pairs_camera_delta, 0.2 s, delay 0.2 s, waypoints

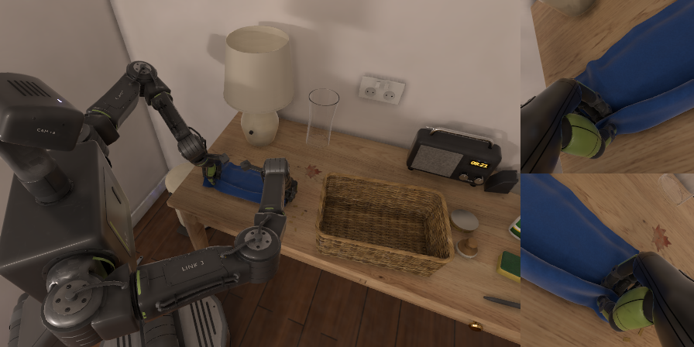R 57 94 1058, -6 82 56, 37 -50 78, 0, tips 19 47 120, 23 61 125, 4 58 124, -13 56 121, -28 58 109. L -168 32 1124, -5 83 56, -33 51 -79, 0, tips 17 -46 120, 21 -61 125, 5 -59 123, -12 -57 121, -28 -59 109. Camera 863, -3 -68 -73

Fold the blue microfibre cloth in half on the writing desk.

R: position x=-1 y=+0 z=+3 rotation rx=-0.4 ry=-0.1 rz=+0.2 thumb thumb_x=+1 thumb_y=+26 thumb_z=-15 index index_x=-3 index_y=-21 index_z=-9 middle middle_x=+0 middle_y=-8 middle_z=-4 ring ring_x=+0 ring_y=-1 ring_z=+0 little little_x=+0 little_y=-1 little_z=+0 | L: position x=+0 y=+1 z=+4 rotation rx=-0.2 ry=-0.4 rz=+0.1 thumb thumb_x=+3 thumb_y=-26 thumb_z=-15 index index_x=-1 index_y=+21 index_z=-9 middle middle_x=+0 middle_y=+7 middle_z=-3 ring ring_x=+0 ring_y=+2 ring_z=+0 little little_x=+0 little_y=+1 little_z=+0
